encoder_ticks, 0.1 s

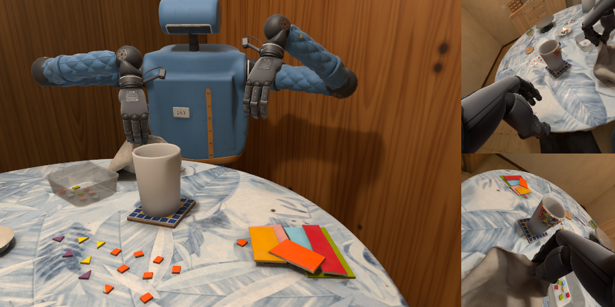R joints 108 34 -82 115 -107 85 -117, 531 -84 893, -16 -5 -99, 94 30 -17, 0, tips 16 35 124, 24 50 125, 6 51 125, -13 48 121. L joints 94 55 -49 121 84 -98 43, 501 230 974, -16 -1 -99, -94 32 15, 50, tips 17 -14 124, 27 -80 125, 6 -80 125, -16 -80 121. Torso joints 195. Camera 1354 215 1140, -94 -6 -33, -6 100 0
3274,2439,1111,3351,831,3014,714,0,16,35,124,24,50,125,6,51,125,-13,48,121,3121,2675,1487,3422,3002,928,2543,50,17,-14,124,27,-80,125,6,-80,125,-16,-80,121,195

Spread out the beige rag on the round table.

3328,2394,1117,3326,865,3064,784,0,22,72,106,22,28,114,6,39,119,-12,47,120,3075,2723,1527,3435,3023,1002,2577,50,17,-14,124,27,-80,124,6,-79,125,-16,-81,121,196
